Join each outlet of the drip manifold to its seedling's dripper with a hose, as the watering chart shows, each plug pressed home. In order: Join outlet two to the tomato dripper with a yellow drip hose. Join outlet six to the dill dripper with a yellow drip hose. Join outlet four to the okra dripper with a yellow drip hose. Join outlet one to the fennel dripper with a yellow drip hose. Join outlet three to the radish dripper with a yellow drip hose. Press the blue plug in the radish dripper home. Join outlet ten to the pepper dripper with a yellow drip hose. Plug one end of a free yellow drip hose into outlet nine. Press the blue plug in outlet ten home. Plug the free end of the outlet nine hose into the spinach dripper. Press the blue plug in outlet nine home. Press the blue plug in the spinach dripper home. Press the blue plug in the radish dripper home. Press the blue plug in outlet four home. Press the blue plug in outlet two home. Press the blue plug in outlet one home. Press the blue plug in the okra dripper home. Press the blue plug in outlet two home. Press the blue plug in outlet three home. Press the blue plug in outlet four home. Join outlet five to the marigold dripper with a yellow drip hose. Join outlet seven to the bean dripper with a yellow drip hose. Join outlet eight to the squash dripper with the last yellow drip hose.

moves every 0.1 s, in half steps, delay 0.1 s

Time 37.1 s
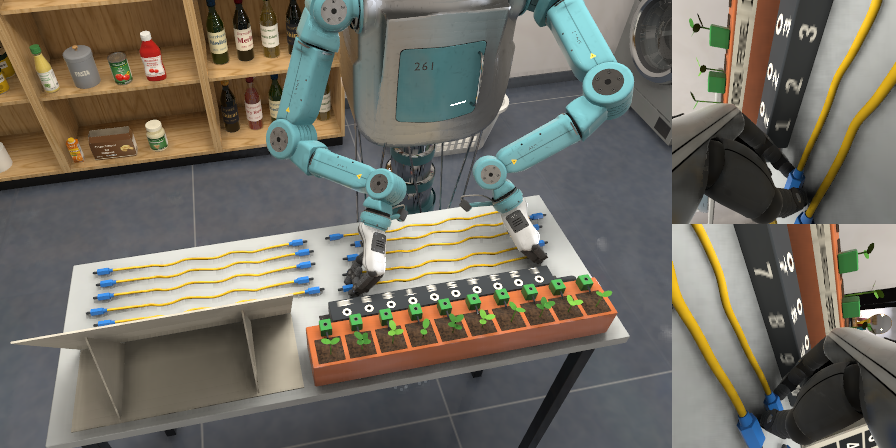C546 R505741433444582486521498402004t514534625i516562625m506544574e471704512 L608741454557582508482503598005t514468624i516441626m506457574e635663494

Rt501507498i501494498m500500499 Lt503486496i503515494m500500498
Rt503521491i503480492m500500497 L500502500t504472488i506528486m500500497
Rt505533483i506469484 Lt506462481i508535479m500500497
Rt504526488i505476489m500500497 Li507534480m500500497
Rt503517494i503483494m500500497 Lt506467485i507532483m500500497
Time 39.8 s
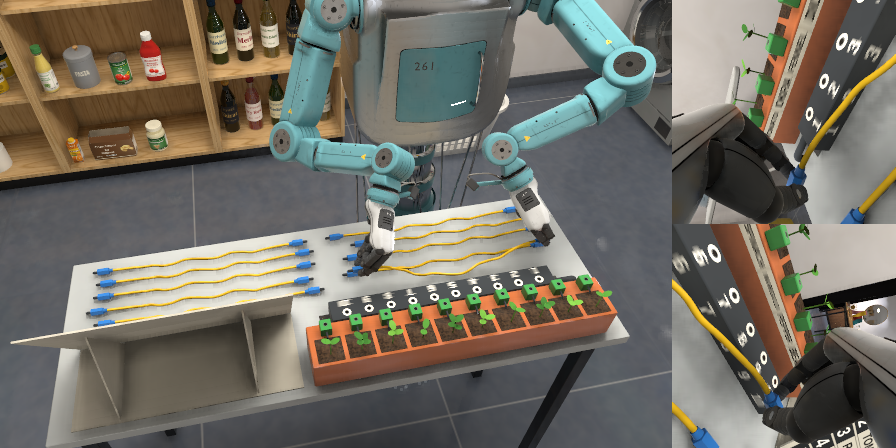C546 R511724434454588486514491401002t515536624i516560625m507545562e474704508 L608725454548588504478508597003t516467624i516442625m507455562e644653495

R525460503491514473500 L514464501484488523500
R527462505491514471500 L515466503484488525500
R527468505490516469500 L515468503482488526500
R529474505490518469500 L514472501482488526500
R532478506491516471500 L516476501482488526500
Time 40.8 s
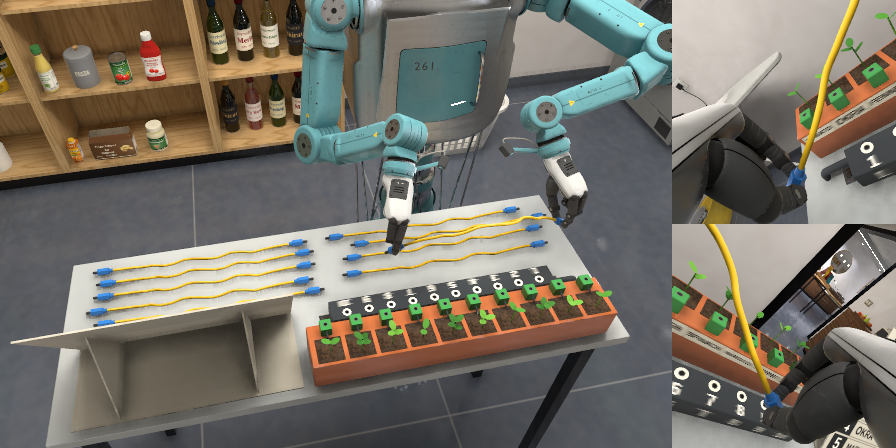C546 R530712436499597475477476406002t515536624i516560625m507545562e487708512 L616712454505598480450519585003t515467623i518442625m507455562e666651510

R537502503492512477500e500498498 L518490501485492519500
R540500505491512475500e502498498 L521490502487490519500
R542500506491512475500e506500497 L523492504488490521500
R543502504494512477500e509500494 L523492504486492521500
R543502504494512477500e511498492 L525492503485492519500
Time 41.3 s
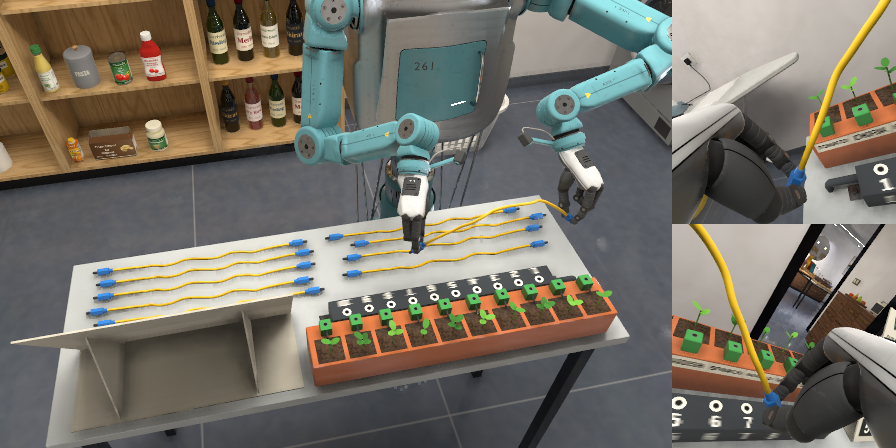C546 R540712437515593468462475411002t515536624i516560625m507545562e488708511 L620710454490595469441519578003t515467623i518442625m507455562e674651520

R543500504492512477500e514500497 L525494503486490521500
R543500504491512475500e521502502 L525496503486490521500
R547502503491512475500e520500500 L527496503487490519500
R550506505494512477500e523500502 L529496505487490519500
R551508503494512477500e532504508 L529494505486492521500t504484495
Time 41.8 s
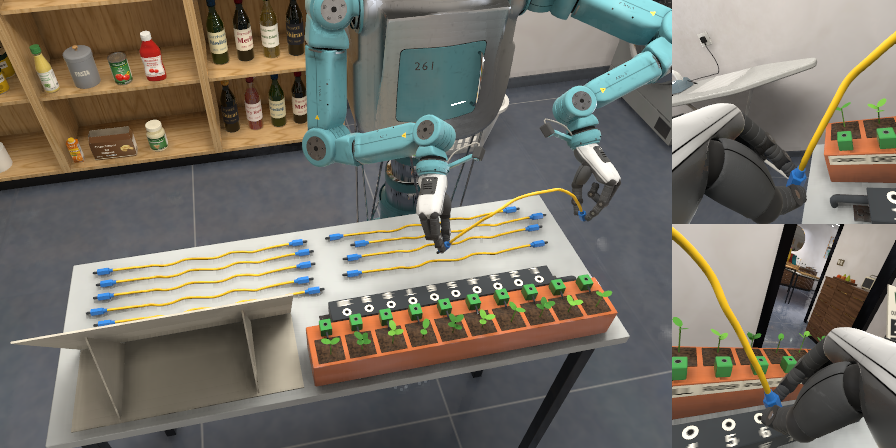C546 R555713437532585457445480419002t515536624i516560625m507545562e493707511 L627708454475586455430516570003t515467623i518442625m507455562e680652531

R554508504492512477500e539506515 L529496505486492521500
R558508505492512477500 L531496502486490521500
R560508503491512475500 L531498502486490521500
R560510503491512475500 L531498504485490519500
R560510505491512475500e538494499 L533498504485490519500
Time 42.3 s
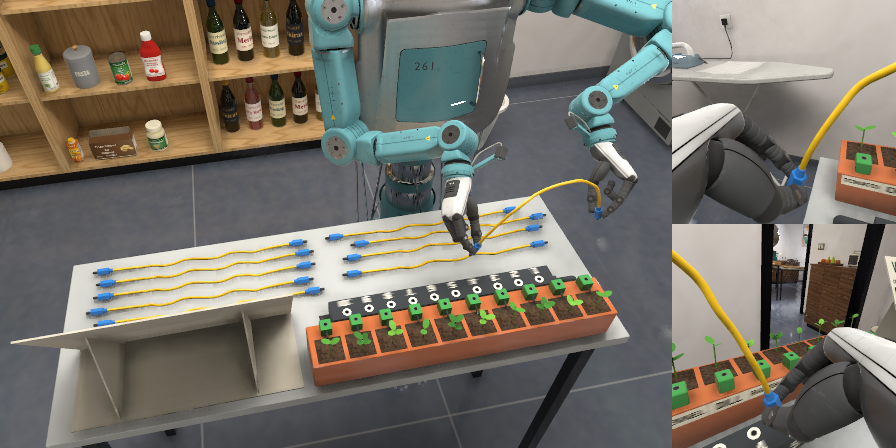C546 R569715438543574448434486426002t515536624i516560625m507545562e506708515 L634707455465574443422511562003t516467624i518443625m507455562e684652542

R562510505494512477500e530486478 L533500504488492521500
R564510502494512477500e531482470 L533502502488492521500
R558510503492512477500e531482472 L531500502487492519500
R547508503494510481500e528482476 L527502503488492514500
R535506502495506487500t502516494e521486482 L519500503492494512500
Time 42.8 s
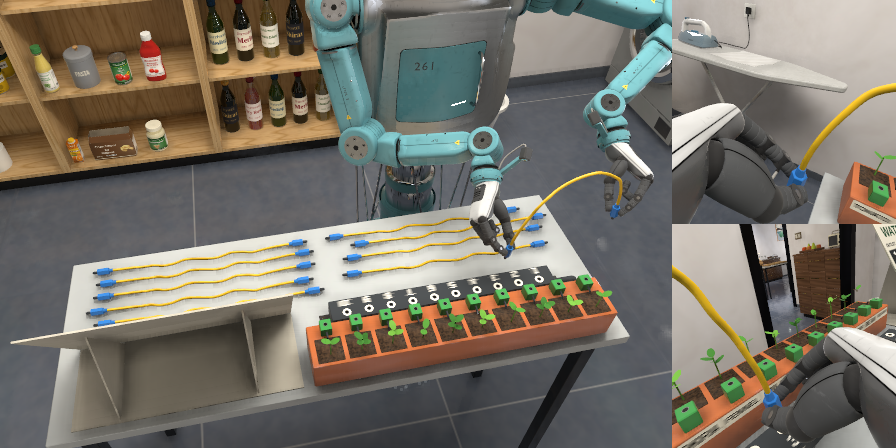C546 R586717438551559437424496435002t515536624i516560625m507545562e514704509 L643706455458560432416503555003t516467624i518443625m507455562e686652551

R523504502499504492500e514490487 L511502502495496507500
R513502502499502496500e508494490 L506500501
hold
L500500500
L500500500500500502500
hold
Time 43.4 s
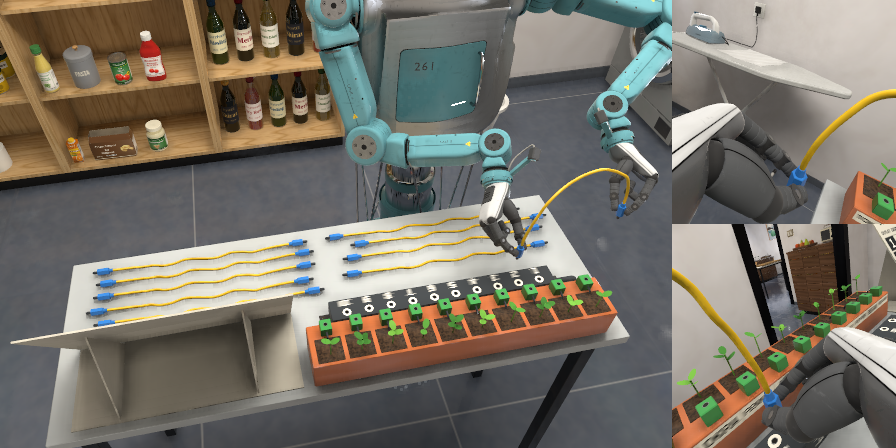C546 R589717438551557436423498436002t515536624i516560625m507545562e516703507 L644706455457558430416502553003t516467624i518443625m507455562e686652552

hold
hold
Lt504483494
hold
hold
R501504496
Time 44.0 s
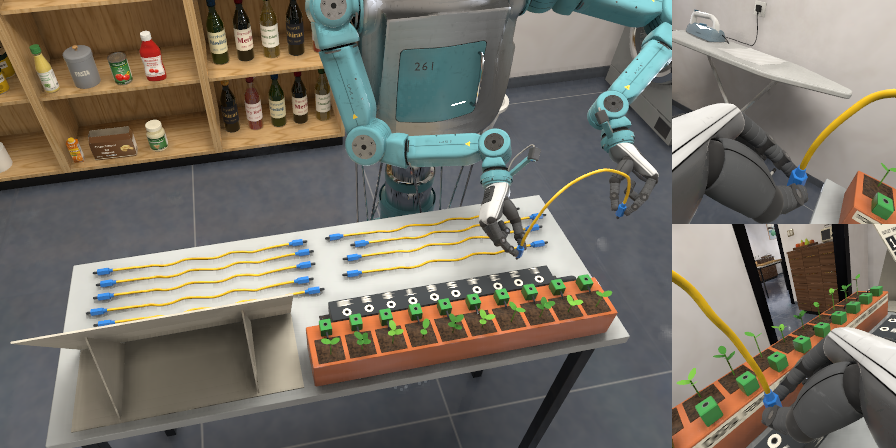C546 R589717438551557436423498436002t515536624i516560625m507545562e516703507 L644706455457558430415501553003t516467624i518443625m507455562e686652552

R503508493e500494488
R506514489e500488478
R507522482e501484473
R509526482e503484475
R507528484500500498500t503517494i503482493e504484477
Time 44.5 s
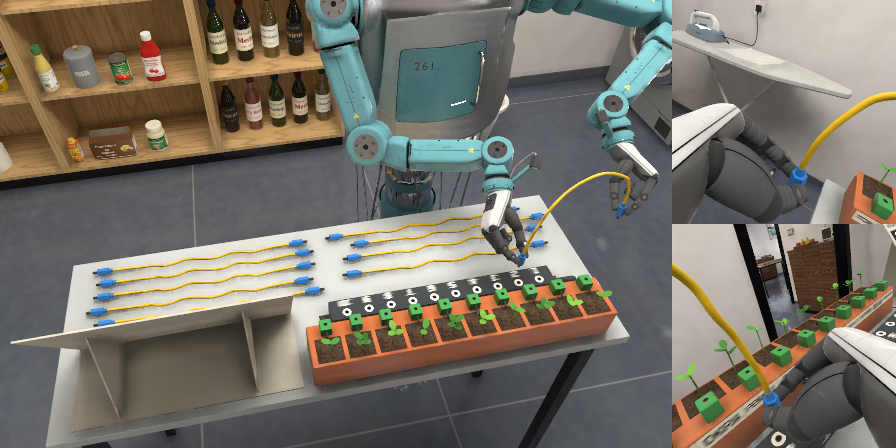C546 R590722435551557436423498436002t515536624i516560625m507545562e516700502 L644706455457558430415501553003t516467624i518443625m507455562e686652552

R504530489t502516494i502484493e502486479
R502532491e501488482
R501524494i502484494e501490486
R500516498e500492490
Re501496494
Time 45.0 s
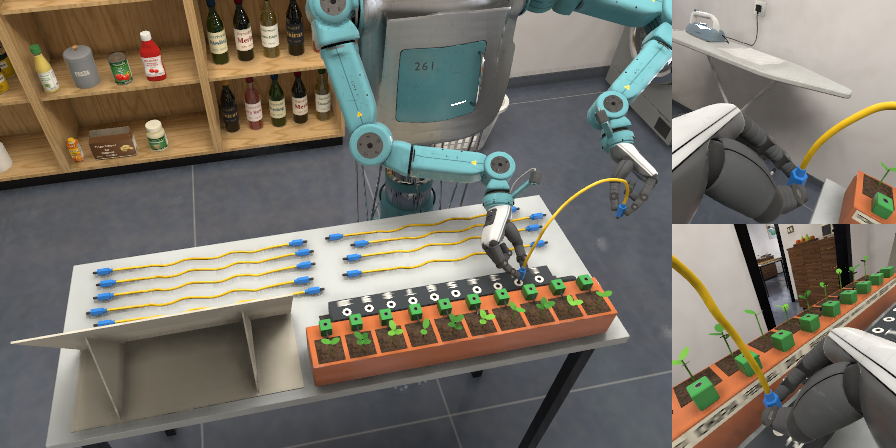C546 R591729433552556436423498436002t515536624i516560625m507545562e517696498 L644706455457558430415501553003t516467624i518443625m507455562e686652552

hold
R500500500
L500500500
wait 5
R502502502e503494493
Re502492489
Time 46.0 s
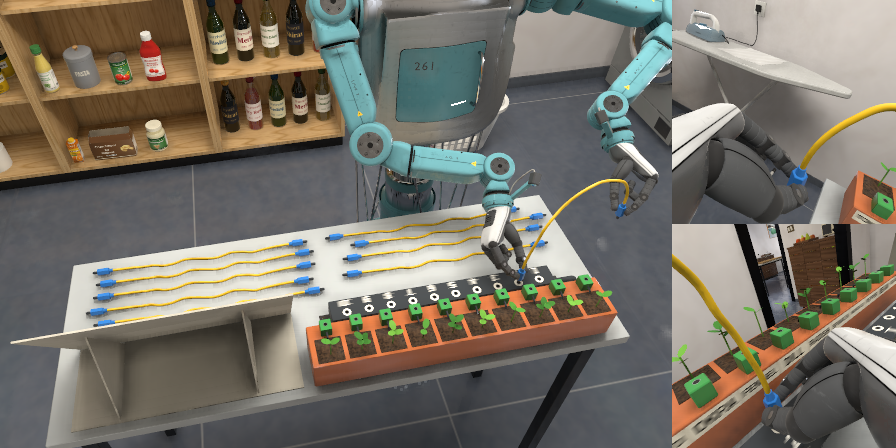C546 R591729433552557436423498436002t515536624i516560625m507545562e517696497 L644706455457558430415501553003t516467624i518443625m507455562e686652552

R502504500
R500508500e502494491
R500510502e502492489
R500508500e502492491
R500510502e501494494
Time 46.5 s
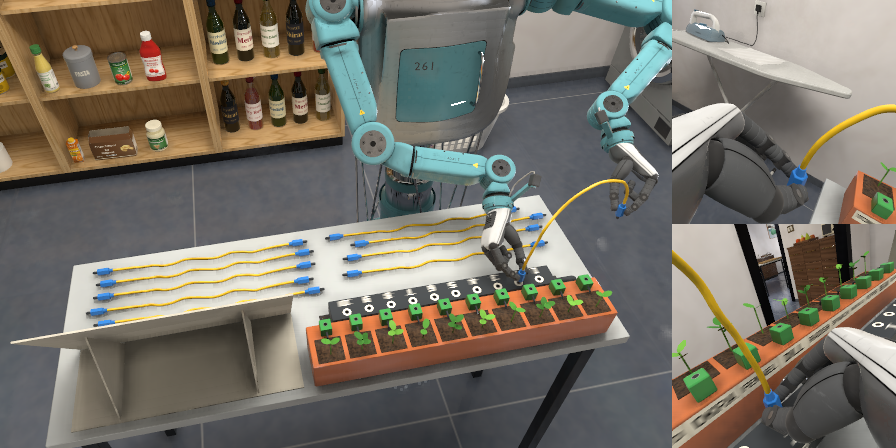C546 R591731433552556436423498436002t516536624i516560625m507545562e517694494 L644706455457558430415501553003t516467624i518443625m507455562e686652552

R500508502t501516494
R500506500t502519493i504480492
Rt502523490i504476489
Rt502527488i504473487
Rt503531485i503469484
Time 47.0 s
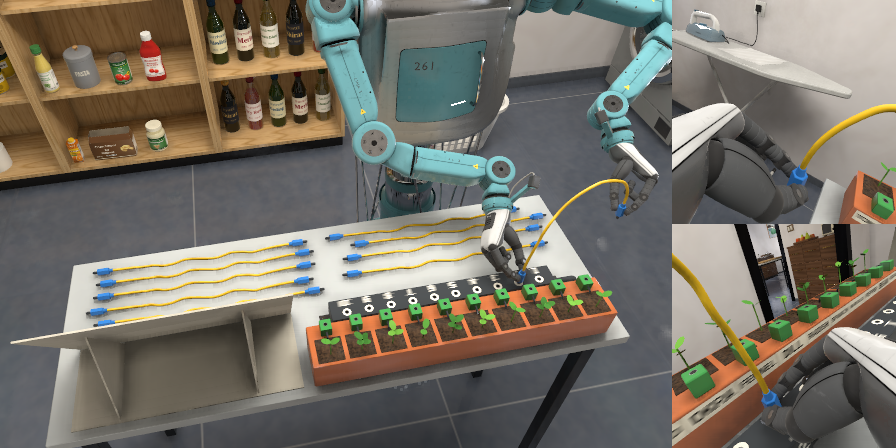C546 R591732433552556436423498436001t516536624i519559625m507545562e517694494 L644706455457558430415501553003t516467624i518443625m507455562e686652552

Rt504534482i503466480
Rt505535482
hold
hold
hold
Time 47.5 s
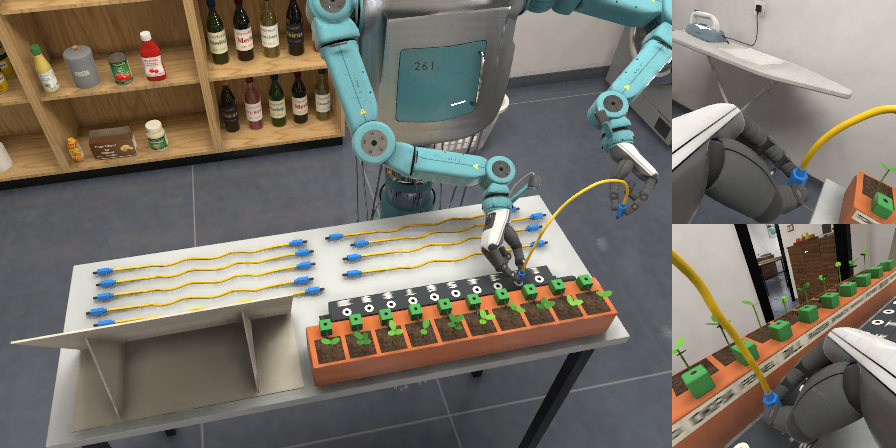C546 R591731433552556436423498436001t515537624i516559625m507545562e517694494 L644706455457558430415501553003t516467624i518443625m507455562e686652552

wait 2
R500504500
R500506500
hold
R500506500 Lt505483494
R500504500
hold
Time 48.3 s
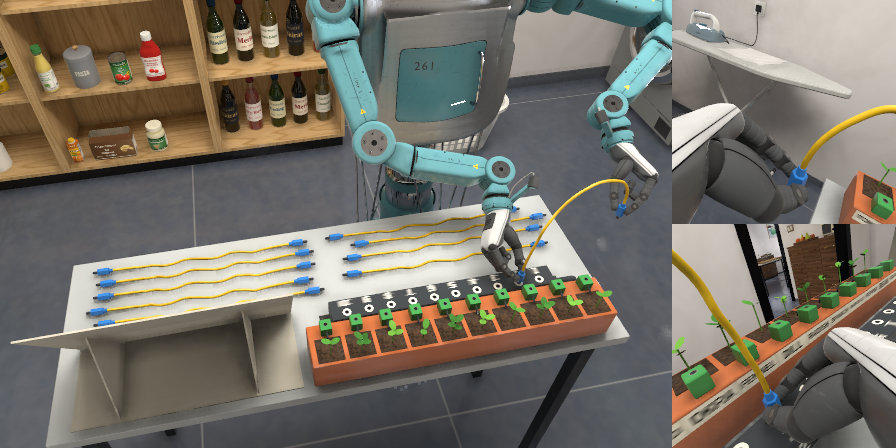C546 R591732433552556436423498436001t515537624i516559625m507545562e517694494 L644706455457558430415501553003t518467624i518443625m507455562e686652552

R502502500
R500500498
R498500498 Lt501483494
hold
R498500502t504529486i505472485
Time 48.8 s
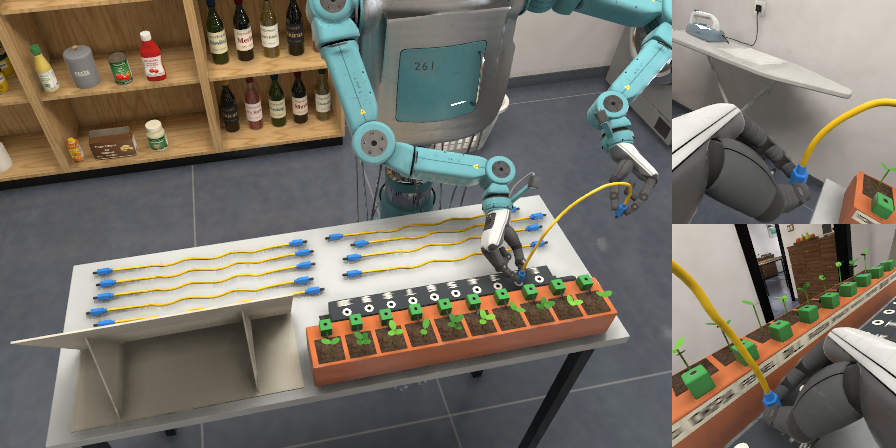C546 R591732433552556436423498436001t515536624i516559624m507545562e517694494 L644706455457558430415501553003t518467624i518443625m507455562e686652552

Rt503522491i503478490m500500499
R500502502t502515494i502485494
R500504500t502517494i499482493
R498506498t503521491i496480490m500500501
R500512500t504524490i502476489
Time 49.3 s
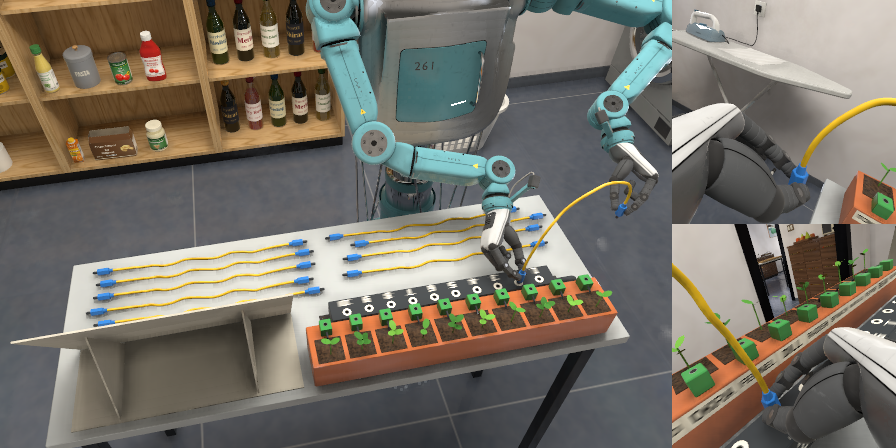C546 R591732433552556435423498437000t515536624i516558624m507545561e517694494 L644706455457557430415501553003t518467624i518443625m507455562e686652552

Rt504528487i505474487
R500510502t504532484i505471484
R500510500t504535482i505468482
R500512500500500502500t504534482
hold
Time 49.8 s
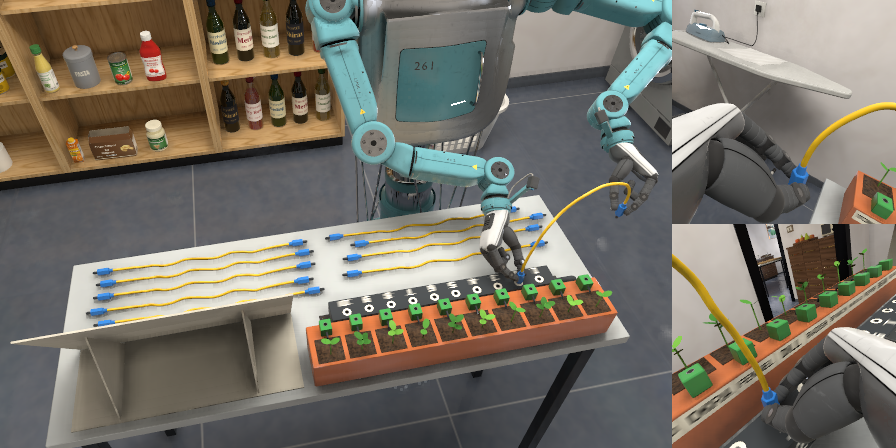C546 R591732433552556435423498437000t517537624i516558624m507545562e517694495 L644706455457558430415501553003t518467624i518443625m507455562e686652552

R502512502
hold
R500510500 Lt501483494
R500508502500500502500
R500510502
